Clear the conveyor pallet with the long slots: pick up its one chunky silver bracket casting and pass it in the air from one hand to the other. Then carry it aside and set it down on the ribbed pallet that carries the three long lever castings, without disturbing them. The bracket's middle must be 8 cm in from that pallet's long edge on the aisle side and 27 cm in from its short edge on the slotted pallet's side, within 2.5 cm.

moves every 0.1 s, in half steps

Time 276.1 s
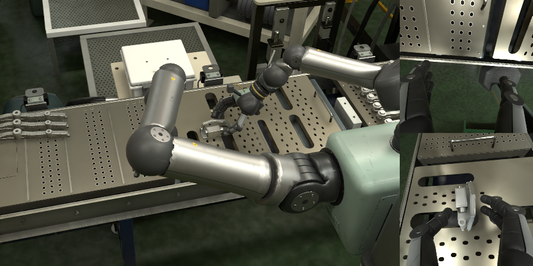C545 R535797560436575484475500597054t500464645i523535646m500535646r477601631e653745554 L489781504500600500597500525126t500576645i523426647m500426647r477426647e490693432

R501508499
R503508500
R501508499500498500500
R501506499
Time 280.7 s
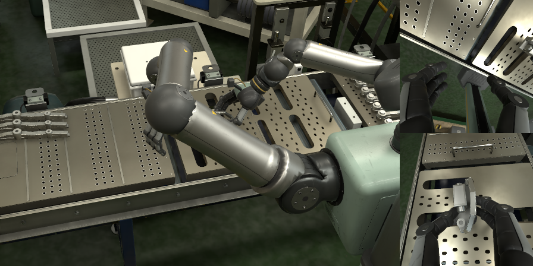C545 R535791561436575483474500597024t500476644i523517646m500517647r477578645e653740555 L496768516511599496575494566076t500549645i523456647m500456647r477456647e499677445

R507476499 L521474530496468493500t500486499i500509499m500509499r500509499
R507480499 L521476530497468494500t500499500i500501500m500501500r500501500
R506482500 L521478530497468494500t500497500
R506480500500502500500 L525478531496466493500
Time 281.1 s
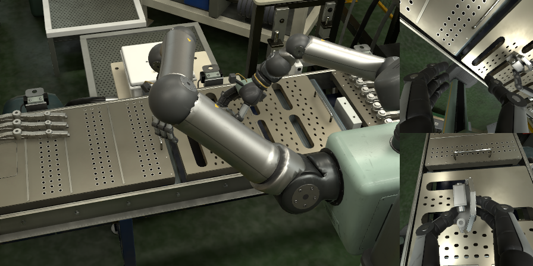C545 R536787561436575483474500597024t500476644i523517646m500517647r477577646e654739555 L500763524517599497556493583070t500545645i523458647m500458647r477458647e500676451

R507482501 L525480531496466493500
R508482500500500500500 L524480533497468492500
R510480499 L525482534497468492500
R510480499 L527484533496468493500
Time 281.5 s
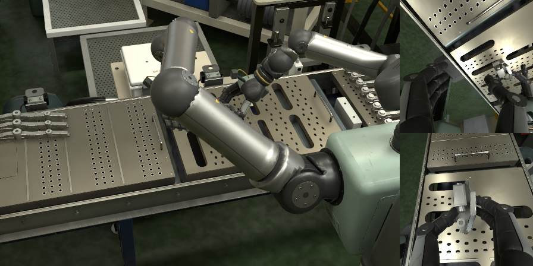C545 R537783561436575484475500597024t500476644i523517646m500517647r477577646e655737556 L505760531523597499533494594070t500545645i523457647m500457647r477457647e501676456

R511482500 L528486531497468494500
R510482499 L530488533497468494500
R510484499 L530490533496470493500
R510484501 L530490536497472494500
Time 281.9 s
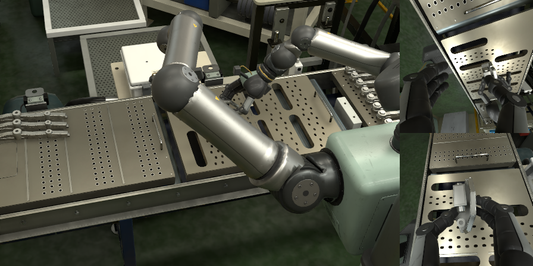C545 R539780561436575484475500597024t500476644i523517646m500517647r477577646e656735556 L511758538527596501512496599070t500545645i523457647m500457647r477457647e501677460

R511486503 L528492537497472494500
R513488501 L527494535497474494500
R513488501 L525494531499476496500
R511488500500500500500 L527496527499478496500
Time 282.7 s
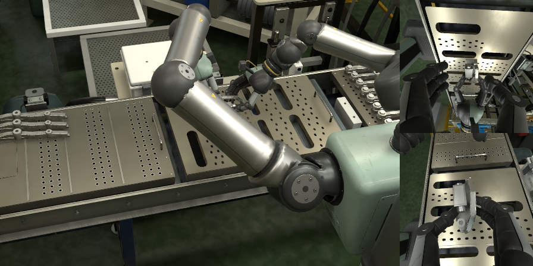C545 R543776563437575484475500597024t500476644i523517646m500517647r477577646e659734557 L522757553533594507477500597070t500545645i523457647m500457647r477457647e500682469

R508490500 L520502520
R508492500 L518502516500498500500
R508492500 L517502514
R506492500 L513500510
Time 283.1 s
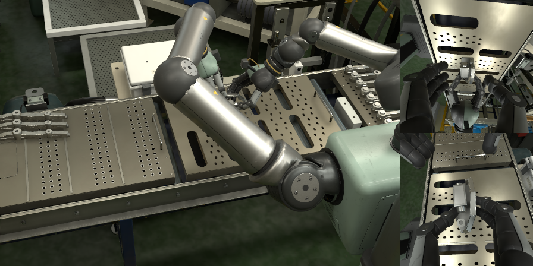C545 R544775563436575484475500597024t500476644i523517646m500517647r477577646e661733558 L525758557533594508475501597070t500545645i523457647m500457647r477457647e501682473

L507498504
hold
R503498497
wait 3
L503496497
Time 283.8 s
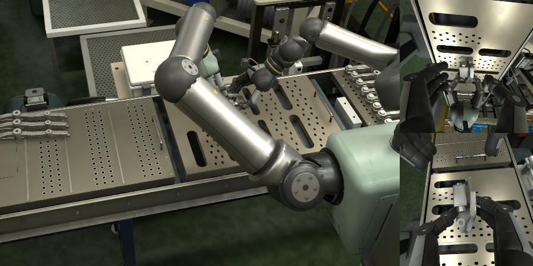C545 R544775563436575484475500597024t500476644i523517646m500517647r477577646e661733558 L525758557533594508475500597070t500545645i523457647m500457647r477457647e501682473

L504496496
hold
hold
hold
L504500499
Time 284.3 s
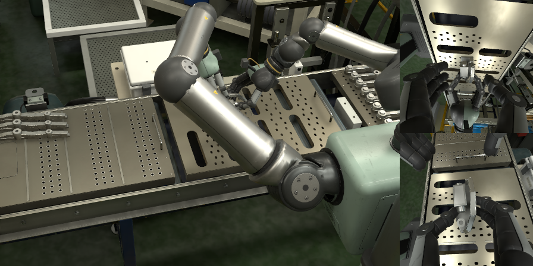C545 R544775563436575484475500597024t500476644i523517646m500517647r477577646e661733558 L525758557533594508475500597070t500545645i523457647m500457647r477457647e501682473

L506502497
L507506499
L508508500
L508508500
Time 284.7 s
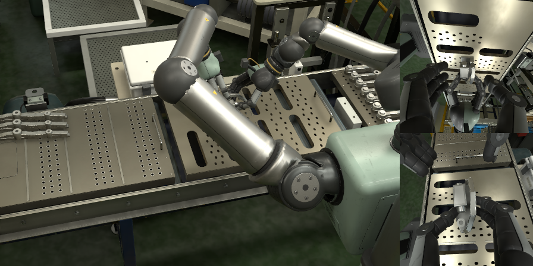C545 R544775563436575484475500597024t500476644i523517646m500517647r477577646e661733558 L527760557533594508475500597070t500545645i523457647m500457647r477457647e501683473

L508506500
L510508499
L510508499
L510508499
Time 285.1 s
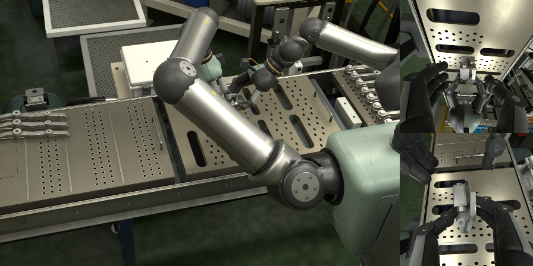C545 R544775563436575484475500597024t500476644i523517646m500517647r477577646e660733558 L528762557533594508475500597070t500545645i523457647m500457647r477457647e500684474

L507506499
L507506499
L508506497
L508508497
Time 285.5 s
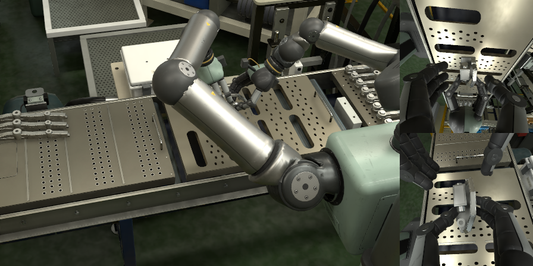C545 R544775563436575484475500597024t500476644i523517646m500517647r477577646e660733558 L529764557533594508475500597070t500545645i523457647m500457647r477457647e500684474

L508508497
L507508499
L506508500
L506510500
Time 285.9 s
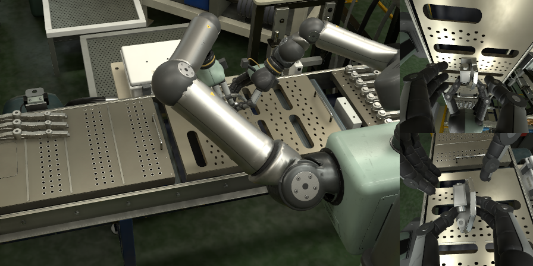C545 R544775563436575484475500597024t500476644i523517646m500517647r477577646e660733558 L530766557533594508475500597070t500545645i523457647m500457647r477457647e500685474

L506510497
L506508497
L507508499
L507508499
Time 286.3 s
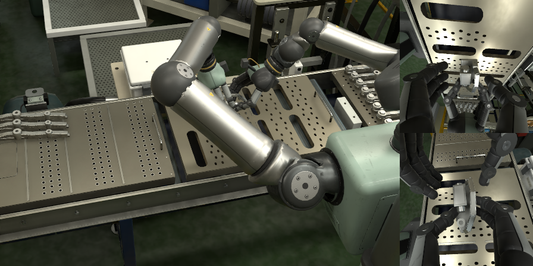C545 R544775563436575484475500597024t500476644i523517646m500517647r477577646e660733558 L531769557533594508475500597070t500545645i523457647m500457647r477457647e499686475

L507508499
L507508499
L507508499
L508508497
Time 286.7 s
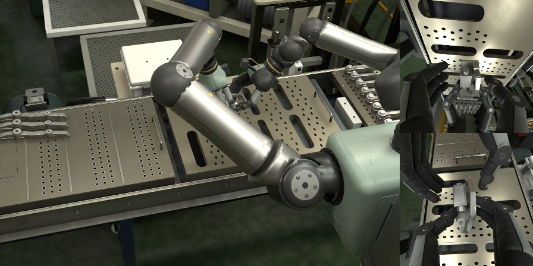C545 R544775563436575484475500597024t500476644i523517646m500517647r477577646e660733558 L532771557533594508475500597070t500545645i523457647m500457647r477457647e499687475

L508508497
L507508499
L506506500
Rt500519493i500486494m500479491 L506506500
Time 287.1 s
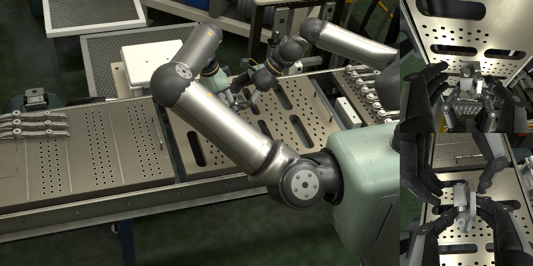C545 R544775563436575484475500597024t500476644i523517646m500517647r477577646e660733558 L533773558533594508475500597070t500545645i523457647m500457647r477457647e499688476

L506506500
hold
hold
hold
L503498497500500503500t500497500i500503500m500503500r500503500
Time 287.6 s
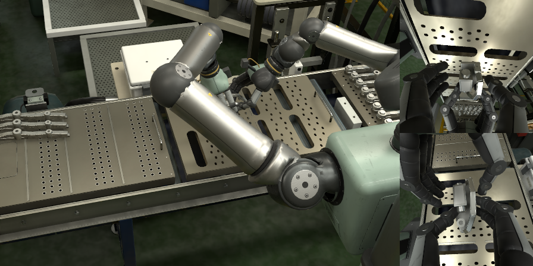C545 R544775563436575484475500597024t500476644i523517646m500517647r477577646e660733558 L534774558532594508475500597070t500545645i523457647m500457647r477457647e499689476

L501498499499500504500t500495500i500505500m500505500r500505500e503504511
L501498501497500506500e506502514
L501500501499500507500t500495500i500505500m500505500r500505500e511494514
L501500501499500507500t500495500i500505500m500505500r500505500
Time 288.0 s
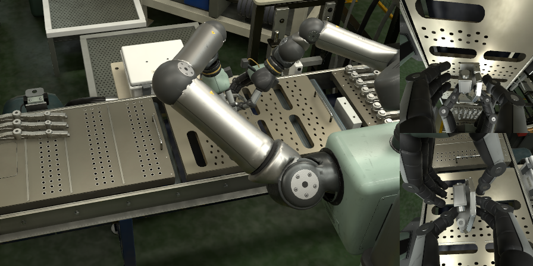C545 R544775563436575484475500597024t500476644i523517646m500517647r477577646e660733558 L533774558529595507475501597061t500541645i523462647m500462647r477462647e500688478

L500498500500500506500t500495500i500505500m500505500r500505500
Lt500495500i500505500m500505500r500505500
Lt500495500i500505500m500505500r500505500
Lt500495500i500505500m500505500r500505500
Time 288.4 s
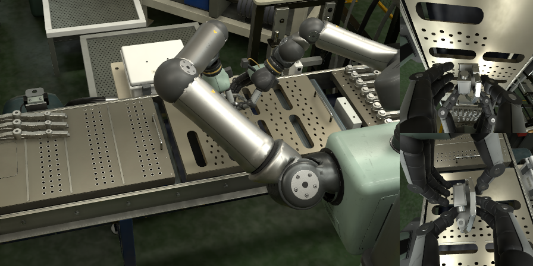C545 R544775563436575484475500597024t500476644i523517646m500517647r477577646e660733558 L533774558527596507475500597049t500535645i523468647m500468647r477468647e501687479

Lt500494500i500506500m500506500r500506500
Lt500494500i500506500m500506500r500506500
Lt500494500i500506500m500506500r500506500
Lt500494500i500506500m500506500r500506500
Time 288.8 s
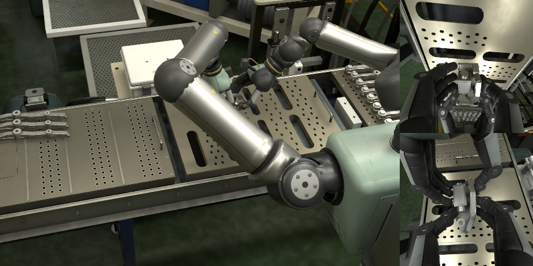C545 R544775563436575484475500597024t500476644i523517646m500517647r477577646e660733558 L533774558527596507475500597036t500529645i523475647m500475647r477475647e501687479

Lt500494500i500506500m500506500r500506500
Lt500494500i500506500m500506500r500506500
Lt500499500i500503500m500501500r500506500
Lt500495498i500503499m500503499r500503499
Lt500486495i500507497m500507497r500506497
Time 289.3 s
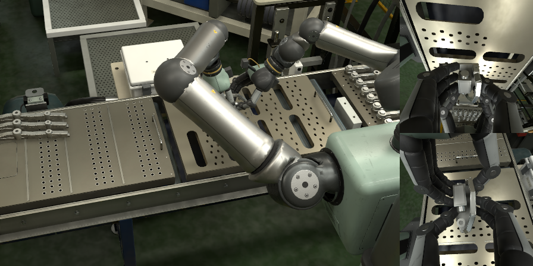C545 R544775563436575484475500597024t500476644i523517646m500517647r477577646e661733558 L533774558527596507475500597031t500526646i523479647m500478647r477479648e501687479

Lt500479492i500511496m500512496r500510496
Lt500479492i500512496m500513496r500511496
Rm500481492 Li500512496r500512496
L503498500501500501500t500483494m500513496
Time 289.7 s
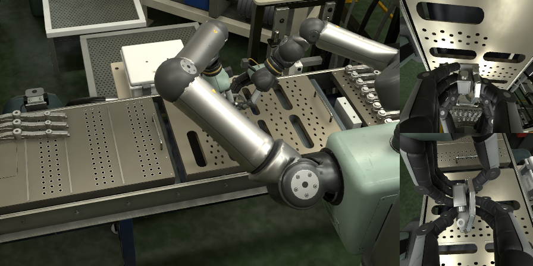C545 R544775563436575484474499597024t500476645i523516646m500517647r477577646e661733558 L533774558527596506475501597025t500521643i523479647m500479647r477480647e501687479

hold
L501496499
R503496497496502499500
hold
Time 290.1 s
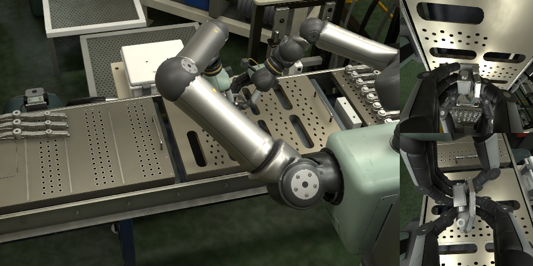C545 R544775563436575484475499597024t500476645i523516646m500517647r477577646e661733558 L533774558527596506475501597025t500521643i523480646m500479647r477480647e501687480

hold
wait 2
R503500500500500500500t500510498i500493498m500490497
Rt500499500i500499500m500499500
Ri500501500m500501500 L501496499
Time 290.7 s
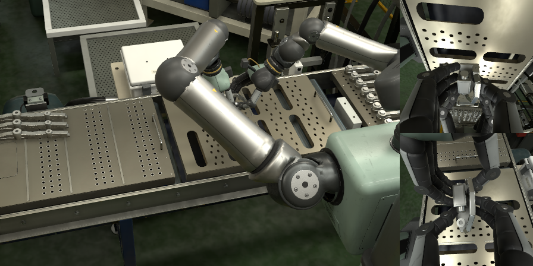C545 R544775563436576484475499597025t500475645i523517646m500517647r477577646e661733558 L533774558527596506475501597025t500521643i523480646m500479647r477480647e501687480

hold
R503498497t500500499i500501499m500502500
Ri500501499m500502500
Rt500496500i500505500m500506500r500502499
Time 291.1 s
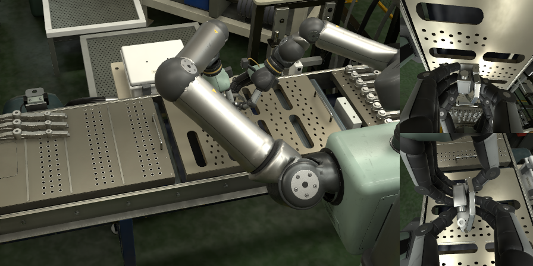C545 R544775563437576484475500597028t500473645i523518646m500519647r477577646e660733558 L533774558526596506475501597025t500521644i523480646m500479647r477480647e501687479

Rt500491500i500513500m500514500r500513493
Rt500488500i500517501m500519500r500517490
Rt500488500i500515501m500520499r500517489 Li500505499m500514495r500513495
Rt500488500i500512500m500512499r500513491
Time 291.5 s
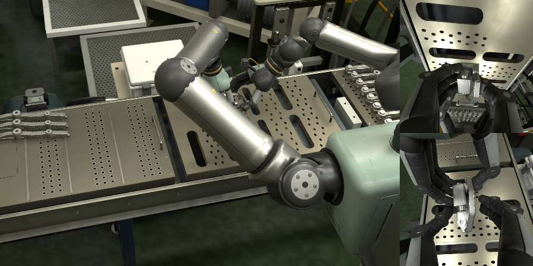C545 R544775563437576484475500597051t500465645i523532646m500533647r477590639e660733558 L533774558526596507475500597025t500521644i523484645m500479647r477480647e501687479

Rt500488500i500511500m500509500r500509493
Rt500490500i500509500
Rt500495500r500503497
hold
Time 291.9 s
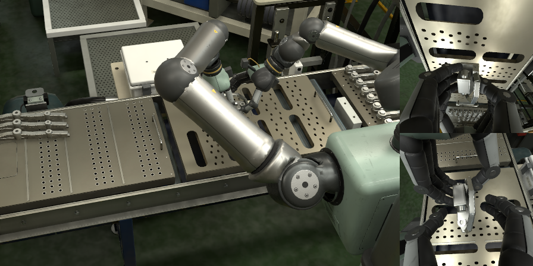C545 R544775563437576484475500597074t500453645i523544647m500544646r477601631e660733558 L533774558526596507475500597025t500521644i523484645m500479647r477480646e501687479

Rt500501500
hold
hold
R507496499 L494498494
R513496499500498500500 L484496493
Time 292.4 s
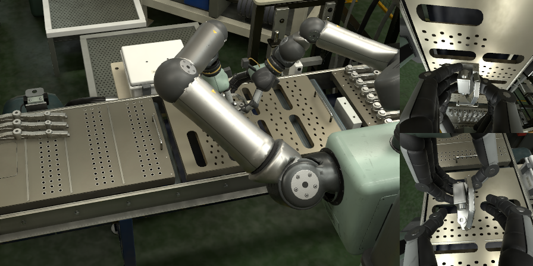C545 R545775563437576484475500597074t500453645i523545647m500545646r477602629e661733558 L532774558526596506475500597025t500521644i523484645m500479647r477480646e501687479

R517496503 L479496490t500483494i500504499r500514495
R518494504500498500500 L476496490
R521492504500498500500 L472496489
R523490506500496500500 L468494487
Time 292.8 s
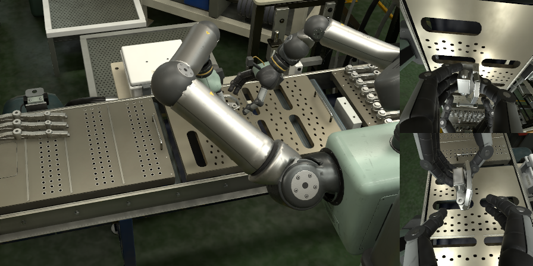C545 R548774564437576483473500596074t500453645i523545647m500545646r477602629e663733559 L525774556526596507475500597025t500521644i523484645m500479647r477480646e499687476

R525488506 L460496486500496500500
R528488509500496500500 L456496484500492500500
R531488509e520490506 L453496484500490500500
R531488509499496501500e521492504 L452494483500488500500
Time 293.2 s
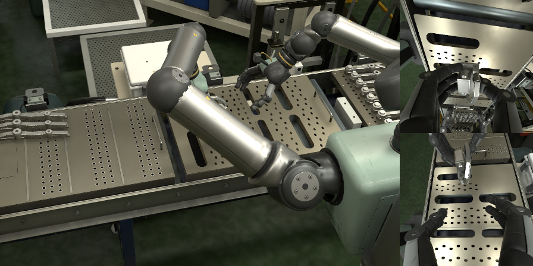C545 R554772566438576481471500596074t500453645i523545647m500545646r477602629e668731559 L515774553526596508469500595025t500521644i523484645m500479647r477480646e497688471

R534488509500496500500e523492503 L449494477499486499500e486512480
R534488509500496500500 L446494474497484500500e486514477
R534488509500496500500 L445494473499482501500i500503500m500515494
R532488507500496500500 L446492474500482500500
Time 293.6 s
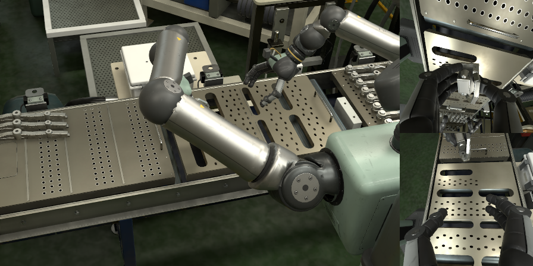C545 R560770568438576479468500595074t500453645i523545647m500545646r477602629e674730560 L504773548526596510459501591025t500521644i523484645m500479647r477480646e493690465

R534490511500496500500 L444494471499480499500
R532490513500496500500 L438496469499480499500
R531488514500496500500 L435498469500478500500
R528488511500496500500 L438498471499476501500
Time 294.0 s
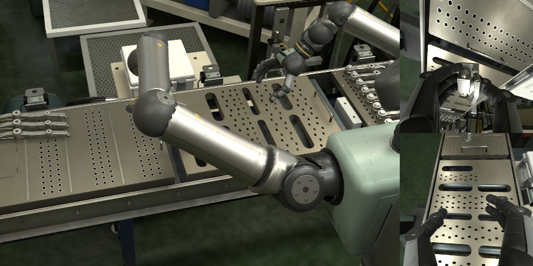C545 R568767572439576477465500594074t500453645i523545647m500545646r477602629e678729560 L488773541525596514443502582025t500522644i523484645m500479647r477480646e490693458

R528490511500496500500e516484501 L439498470497476500500
R527490513e516482499 L438498469499474499500e496502484
R524492510500498500500e514484500 L439500467499474499500
R523494506500498500500e513484499 L441502466499474501500
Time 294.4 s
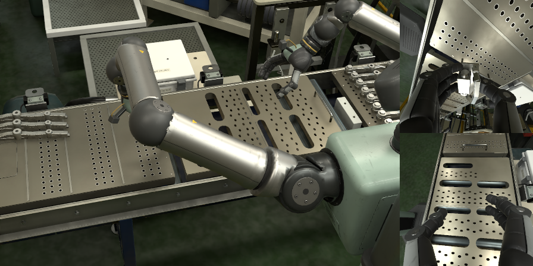C545 R573766575439576476463500593074t500453645i523545647m500545646r477602629e682726560 L474773535523596517428504570025t500522644i523484645m500479647r477480646e489695453

R518494504500498500500 L441504466499472501500e497502483
R514498503500498500500 L442500464499472499500e499498484
R510498501 L444500463499472499500e496506487
L446502463499474499500e497504486
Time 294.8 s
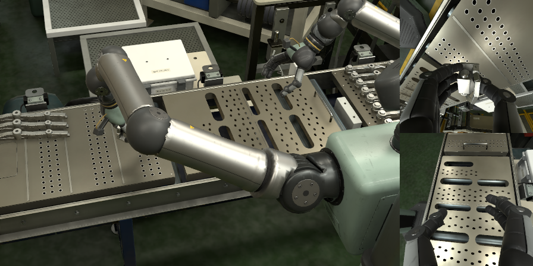C545 R575765575440576475462500592074t500453645i523545647m500545646r477602629e684724560 L461775527519596521415506553025t500522644i523484645m500479647r477480646e488696448

L448506464497472500500e500500489
L451506467499472501500e499504493
L455510471500474500500
L458510474499474499500
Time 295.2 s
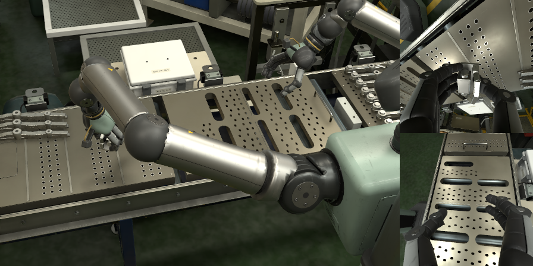C545 R575765575440576475462500592074t500453645i523545647m500545646r477602629e684724560 L450777520516596524406507534025t500522644i523484645m500479647r477480646e487698445

L461512474497472500500
L463512474497474500500
L468510476500476500500t500483495i500502500m500515494r500515494
L469512477500474500500
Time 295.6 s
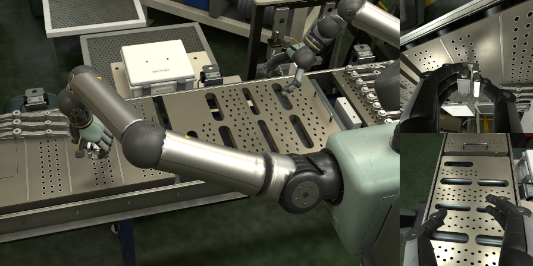C545 R575765575440576475462500592074t500453645i523545647m500545646r477602629e684724560 L441781515511596525401508514025t500522644i523484645m500479647r477480646e486701443

L472514480500476500500
L476514481500478500500
L480514483499480499500
L485512484497480500500
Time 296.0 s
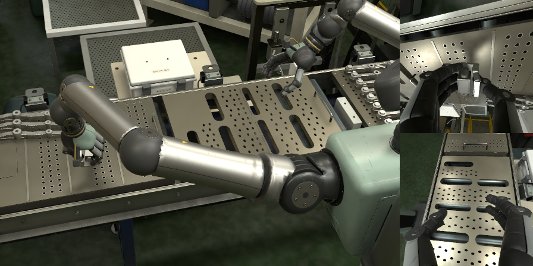C545 R575765575440576475462500592074t500453645i523545647m500545646r477602629e684724560 L435785512508596526400509497025t500522644i523484646m500479647r477480646e485704442

L489514486499482501500
L492514489500484500500
L494514489500484500500
L496514490500486500500
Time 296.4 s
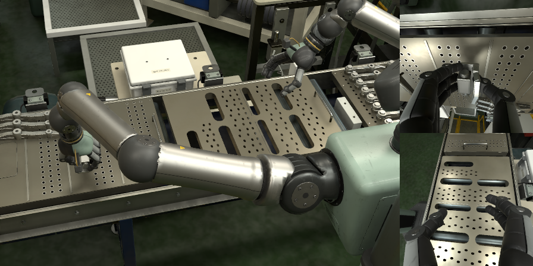C545 R575765575440576475462500592074t500453645i523545647m500545646r477602629e684724560 L433789509505596526402509484025t500522644i523484646m500479647r477480646e484708439

L499514493500488500500
L500510494500490500500
L501510496500494500500
L500508497500496500500
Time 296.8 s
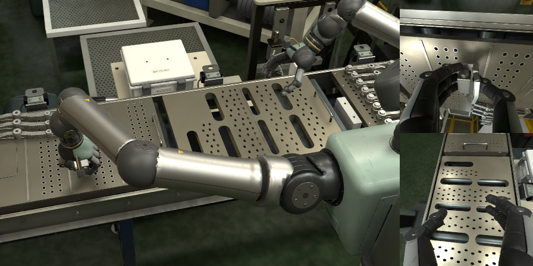C545 R575765575440576475462500592074t500453645i523545647m500545646r477602629e684724560 L432792509504596526403509479025t500522644i523484646m500479647r477480646e483710438

L500508497
L501506496
hold
hold
Li500501500m500516494
